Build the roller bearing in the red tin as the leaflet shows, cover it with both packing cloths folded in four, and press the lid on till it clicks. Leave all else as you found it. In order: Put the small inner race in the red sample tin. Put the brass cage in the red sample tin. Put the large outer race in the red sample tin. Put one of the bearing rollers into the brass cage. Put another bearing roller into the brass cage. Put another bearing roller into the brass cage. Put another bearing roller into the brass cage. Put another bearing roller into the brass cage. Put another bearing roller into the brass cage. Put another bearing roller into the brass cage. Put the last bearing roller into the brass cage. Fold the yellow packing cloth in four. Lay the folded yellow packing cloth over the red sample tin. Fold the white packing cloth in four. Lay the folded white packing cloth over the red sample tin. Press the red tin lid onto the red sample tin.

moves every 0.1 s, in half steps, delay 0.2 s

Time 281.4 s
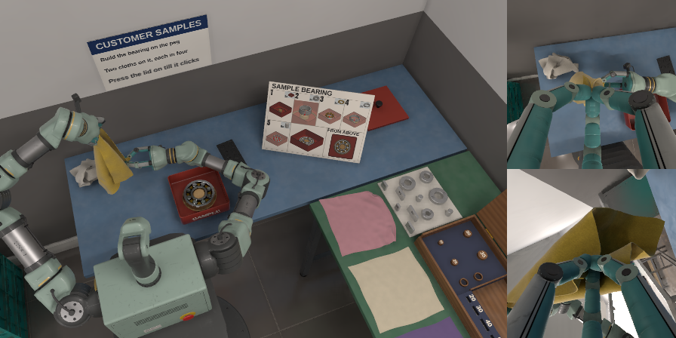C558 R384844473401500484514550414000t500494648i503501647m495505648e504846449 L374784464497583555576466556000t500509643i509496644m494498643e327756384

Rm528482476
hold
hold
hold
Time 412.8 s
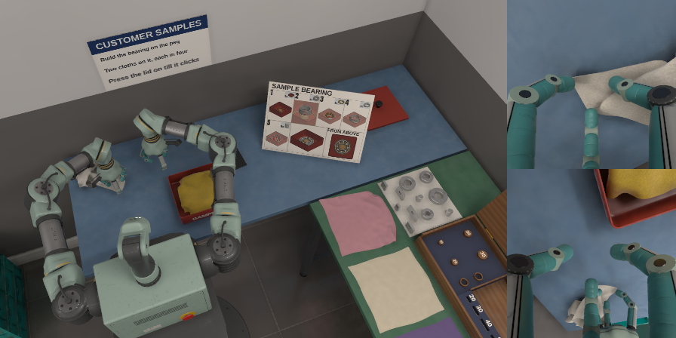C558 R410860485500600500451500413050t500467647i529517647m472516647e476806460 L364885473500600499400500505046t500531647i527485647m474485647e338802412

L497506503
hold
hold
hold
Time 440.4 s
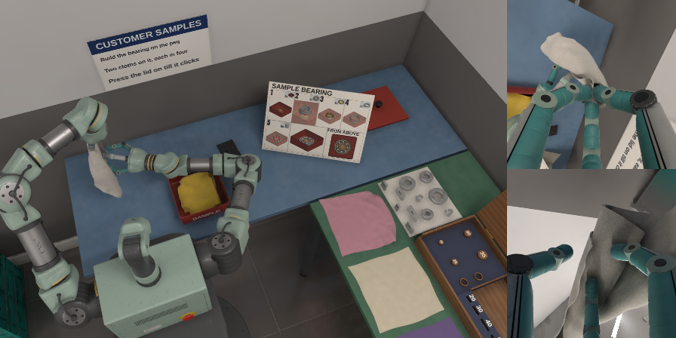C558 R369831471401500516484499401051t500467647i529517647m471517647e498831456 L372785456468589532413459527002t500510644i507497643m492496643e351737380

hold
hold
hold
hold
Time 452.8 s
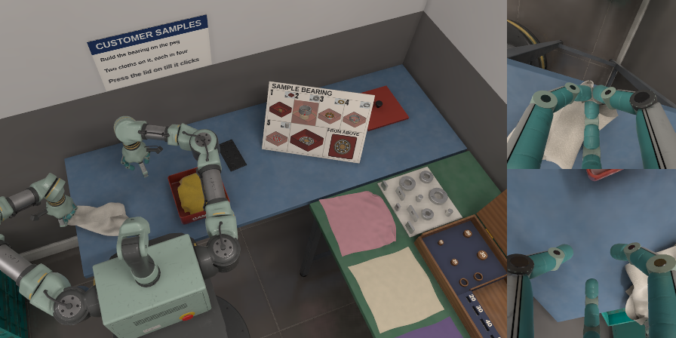C558 R394858476500600500451500413050t500467647i529517647m471517647e462798458 L325877431486599500407487533002t500510644i507497643m492496643e302788375

R504496500 L506496500
R506496500
hold
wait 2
R497500497500496500500 L505492491500502500500
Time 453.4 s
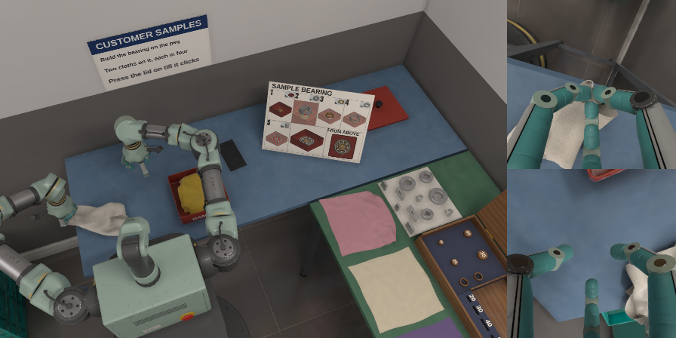C558 R394858477500600500451500413050t500467647i529517647m471517647e463798458 L326877431486599500407487534002t500510644i507497643m492496643e302788376

R493500495500492500500 L507488486501504498500
R486502493500488500500 L510480480499506497500
R481502489502486501500 L511478476499506497500
R477502487502484501500 L515474471499508497500
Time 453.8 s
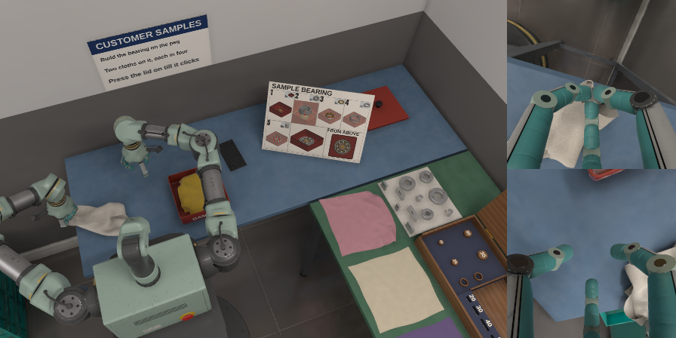C558 R393859476500600499454499411050t500467647i529517647m471517647e461799458 L327876429487599500407488535002t500510644i507497643m492496643e301787374

R473504486500480500500 L516474468499508497500
R471506485500478500500 L520474465499510497500
R468508484500478500500 L520474465499510497500
R464510482500476500500 L522478463500512496500
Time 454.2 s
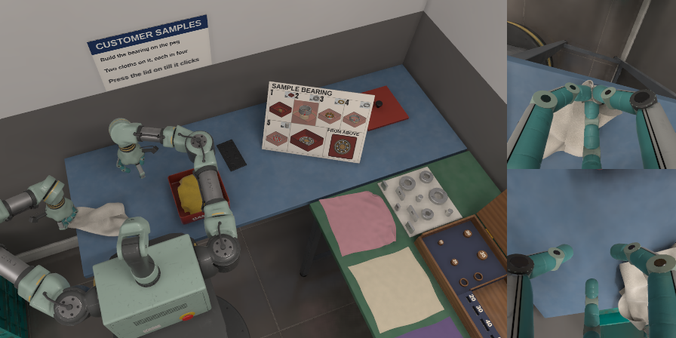C558 R388860474500600500463500407050t500467647i529517647m471517647e457800457 L329872425488599500409489540002t500510644i507497643m492496643e300785370

R464510482500476500500 L524480464498512495500
R462510482500474500500 L527484463498512495500
R462510482502476501500 L528486465497512497500
R461512479501476503500 L529488468499510497500
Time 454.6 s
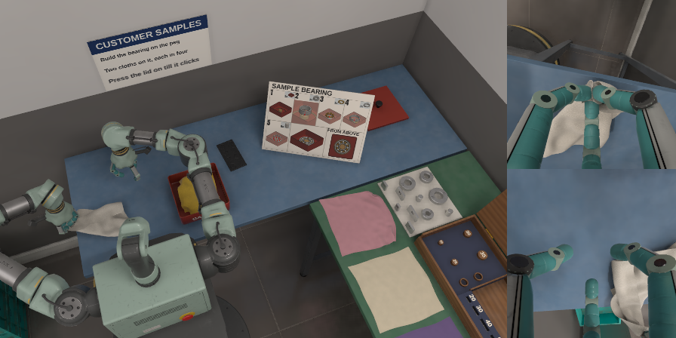C558 R382862472500600500477500403050t500467647i529517647m471517647e451803455 L332869419491600500411492546002t500510644i507497643m492496643e299784366

R461514479501476503500 L528488470499510497500
R463514480500478500500 L528490472500510496500
R465514480500478500500 L527492474500510496500
R468512482500480500500 L527494478500510496500
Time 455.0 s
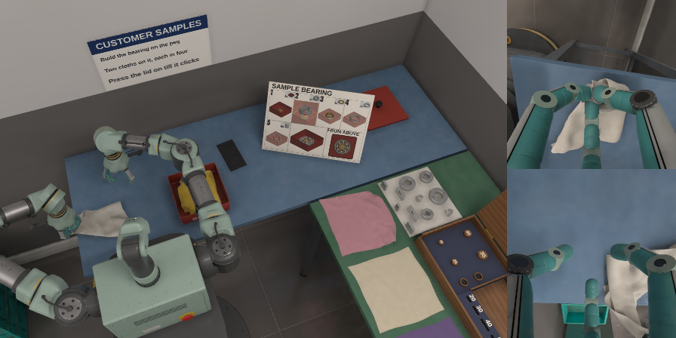C558 R376864469500600500489500401050t500467647i529517647m471517647e446805453 L336868414492600500414493551002t500510644i507497643m492496643e298783365

R470510483500482500500 L527494480499508497500
R476508485500486500500 L523496483499508497500
R481506489502488501500 L520496486
hold
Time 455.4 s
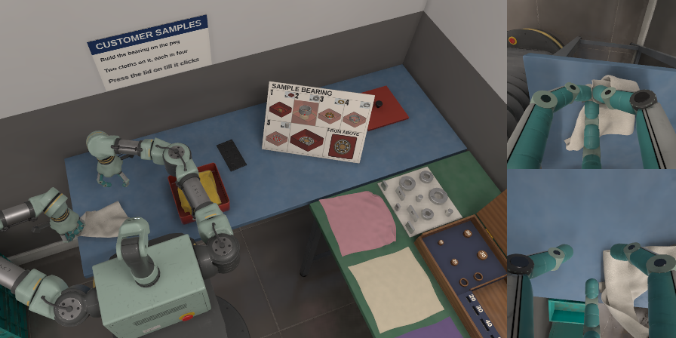C558 R369867466501600500501500400050t500467647i529517647m471517647e438808450 L341867410495600500417496556002t500510644i507497643m492496643e298783364

R495500496
hold
hold
R503496497
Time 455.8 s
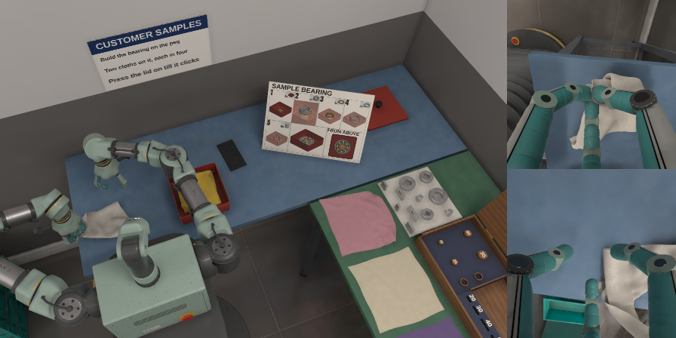C558 R367867465500600500504500400050t500467647i529517647m471517647e437809449 L342867409495600500418496557002t500510644i507497643m492496643e298783364

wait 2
R506496500 L504498500500502500500
R510498502500502500500 L508498503 B500501503
R517498506 L512498509500504500500e512492519 B500501506
R524498509500504500500 L517496513500504500500e514492525 B500502509
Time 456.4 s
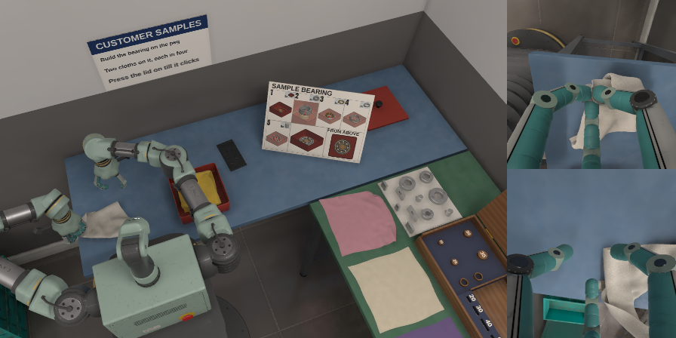C558 R368867465500600500505500400050t500467647i529517647m471517647e437809449 L342867409495600500418496557002t500510644i507497643m492496643e298783364

R534496513500506500500 L521496518500506500500 B500503511
R541496515499508502500 L528496521500506500500 B500504514
R546496519500508500500 L531498526500508500500 B500504517
R552498521500508500500 L536498530500508500500 B500505519
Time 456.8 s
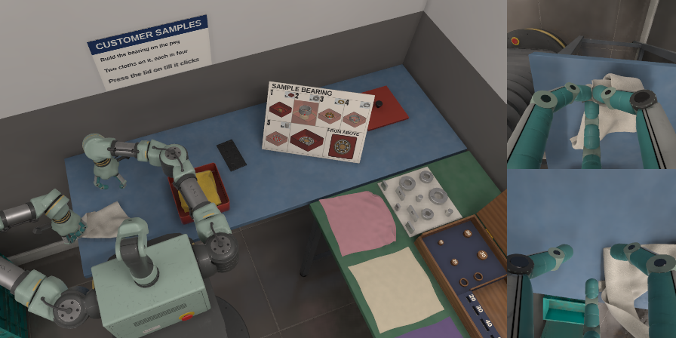C558 R367867465500600500505500400050t500467647i529517647m471517647e437809451 L342867409496600500418497557002t500510644i507497643m492496643e298782364

R559498524500510500500 L539498534502510501500 B500505521
R562498527500510500500e555496525 L542498537502510501500 B500506522
R566496529500512500500 L544498538500512500500 B499506524
R568496529500512500500 L547496541500512500500 B499506524
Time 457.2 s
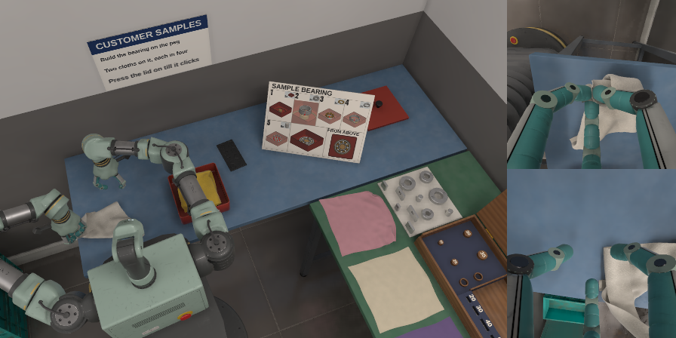C558 R367867465500600500505500400050t500467647i529517647m471517647e437809455 L342867409495600500417496556002t500510644i507497643m492496643e299781363

R569496528498512499500 L547496539500512500500 B500506525
R571498528498512499500 L547496541502512501500 B500506524
R570498530498512499500 L546498543500512500500 B500506524
R566498529500512500500 L543498539500512500500 B500506523
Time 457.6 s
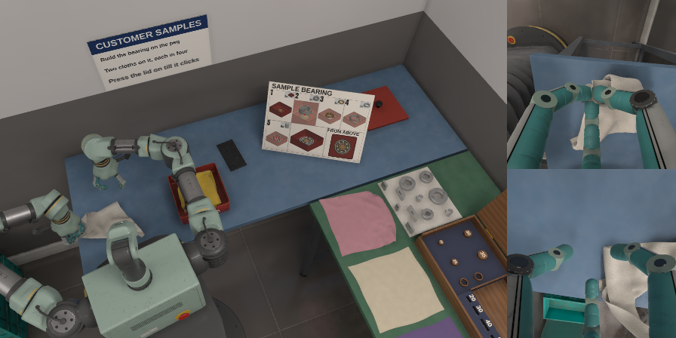C558 R367867465500600500505500400050t500467647i529517647m471517647e437808459 L342867409495600500417496556002t500510644i507497643m492496643e300781362

R565496526500510500500 L544498538500512500500 B500506523
R559498524500510500500 L541498534502510501500 B499506521
R554498522500508500500 L536498530502510501500 B499505519
R548496520500508500500 L533496527500508500500 B500504516
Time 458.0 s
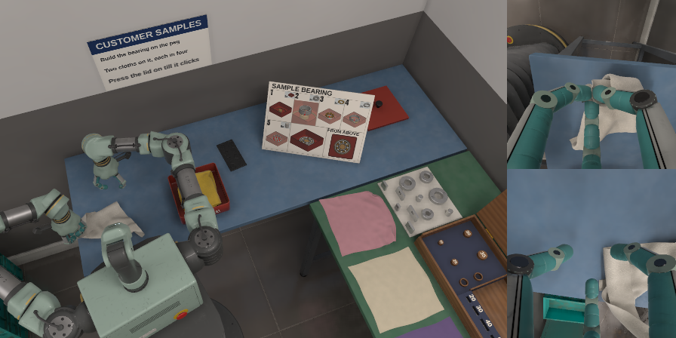C558 R367867465500600500505500400050t500467647i529517647m471517647e438807461 L342867409495600499418496557002t500510644i507497643m492496643e301781361

R541496517500508500500 L528496523500506500500 B500503514
R535498515 L522498521500506500500 B500503511
R526498510500504500500 L518498515 B500502508
R518496504 L512498509 B500501505
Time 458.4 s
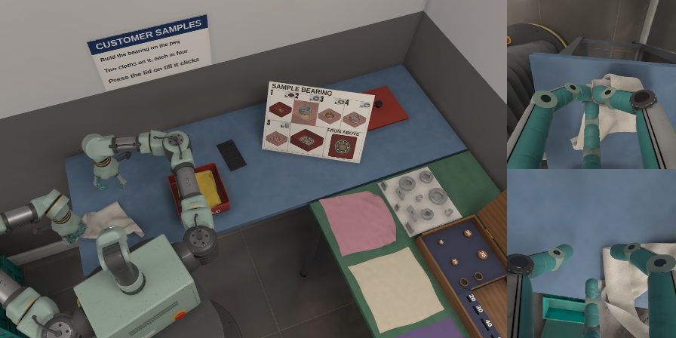C558 R367867465500600500505500400050t500467647i529517647m471517647e438807463 L342867409495600500418496557002t500510644i507497643m492496643e302781360

R510496502500502500500
hold
hold
hold
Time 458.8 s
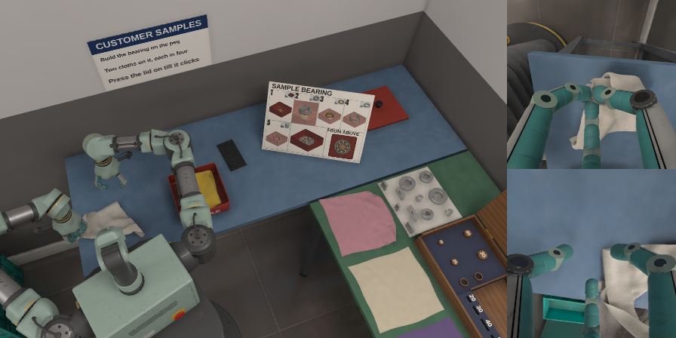C558 R368867465500600500505500400050t500467647i529517647m471517647e439807464 L343867410495600500418496557002t500510644i507497643m492496643e303781361

hold
R499498497500498500500t500499500m499500500
R497498497500494500500t500497500i502501500m498501500
R491500497500488500500
R485502494500482500500t500497500i503502500m497502500
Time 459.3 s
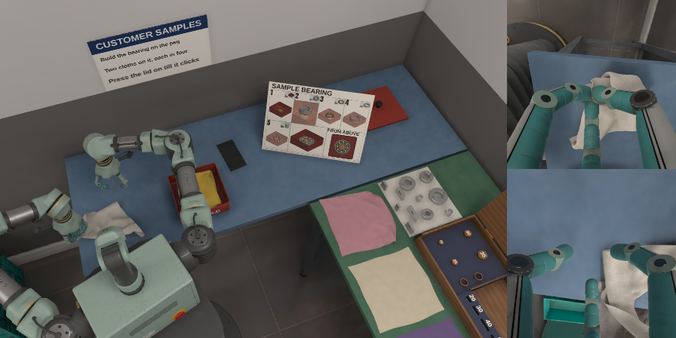C558 R368867465500600500505500400051t500467647i529517647m471517647e439807464 L343867410495600500418496557002t500510644i507497643m492496643e303781361

R479504494500474500500t500497500m497501500
R475506493500468500500t500497500i503502500m497502500
R471506491502464501500t500496500i504502500m496502500
R469508491502460501500
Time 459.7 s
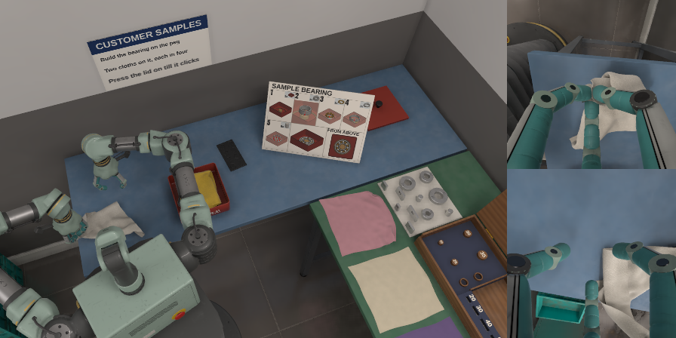C558 R366868465500600499516499401058t500463647i532519647m468519647e436809463 L343867410495600500418496557002t500510644i507497643m492496643e303781361

R467508490502458501500t500495500i504502500m496502500
R467512492500458500500t500497500
R469512493500458500500t500495500i505503500m495503500
R470514493500458500500t500497500i503502500
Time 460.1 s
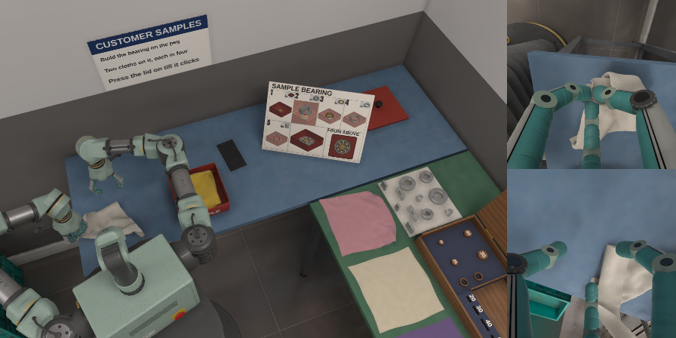C558 R360870464500600500538500407067t500458647i536521647m464521647e430812461 L343867410495600500418496557002t500510644i507497643m492496643e303781361

R471516491499456502500t500494500i505503500m494503500
R471518491499456502500t500497500m497502500
R467524490501458503500t500493500i506503500m494503500
R465532491502458501500t500496500i503502500m497502500
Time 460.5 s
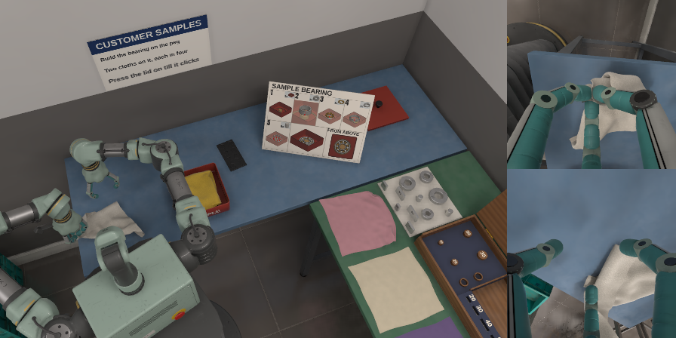C558 R355872463500600499557499418076t500454647i540523647m460523647e426815459 L343867410495600500418496557002t500510644i507497643m492496643e303781361

R465536491502460501500t500493500i506503500m494503500
R469536493500462500500t500496500i504502500m497502500
R474530495502468501500t500495500i505503500m495503500
R481526495500474500500
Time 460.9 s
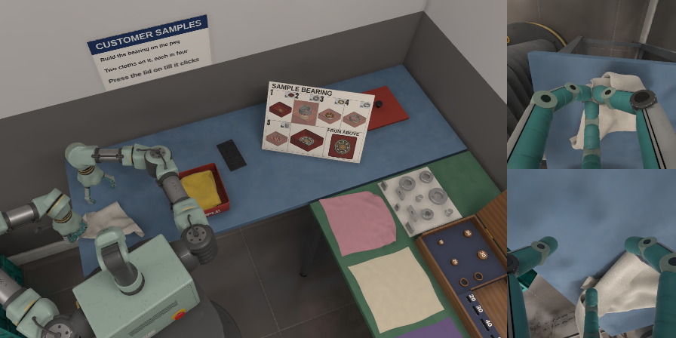C558 R349878462500600499577500436091t500446647i546526647m454527647e419822455 L343867410495600500418496557002t500510644i507497643m492496643e303781361

R487518495502482501500
R493514495500488500500t500499500
R497506497
R499500497499496502500
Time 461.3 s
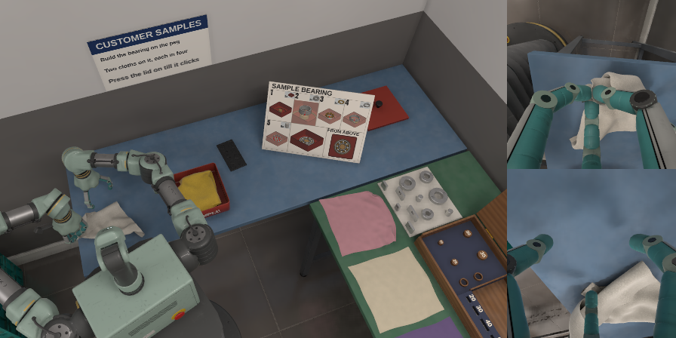C558 R345883461500600500586500449098t500443647i549528647m450529647e415825452 L343867410495600500418496557002t500510644i507497643m492496643e303781361

hold
hold
hold
hold
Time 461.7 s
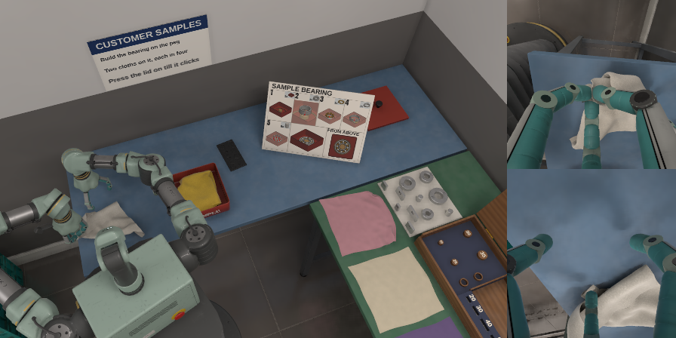C558 R345884461500600499587500451099t500442647i550528647m450529647e415825452 L343867410495600500418496557002t500510644i507497643m492496643e303781361

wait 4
R502498494
R503502492
R502504488
R503506486
R504504484
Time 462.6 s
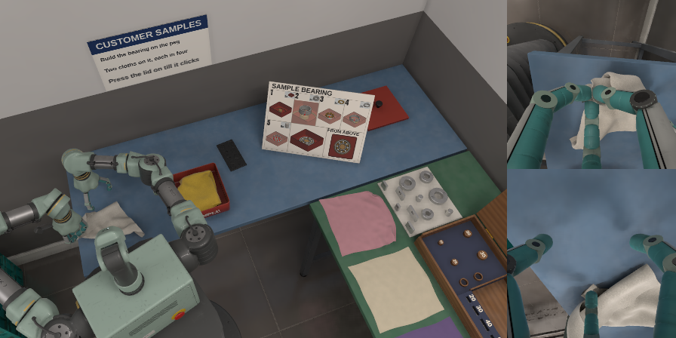C558 R345884460500600499587500451099t500442647i550528647m450529647e415826452 L343867410495600500418496557002t500510644i507497643m492496643e303781361

R504504484
R505504487
R503506491
R502506494
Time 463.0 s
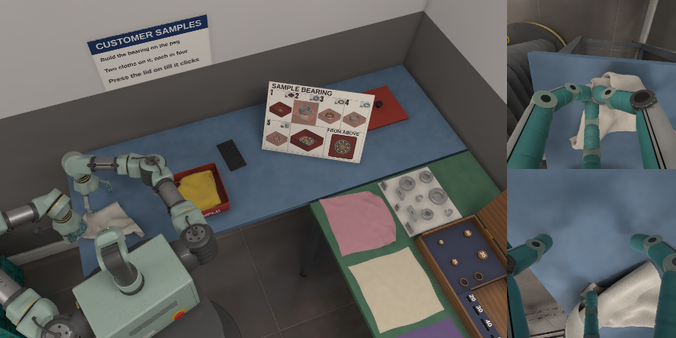C558 R345885458500600499587500451099t500442647i550528647m450529647e416827452 L343867410495600500418496557002t500510644i507497643m492496643e303781361

R501506496
R501506496
R503506499
R503506499
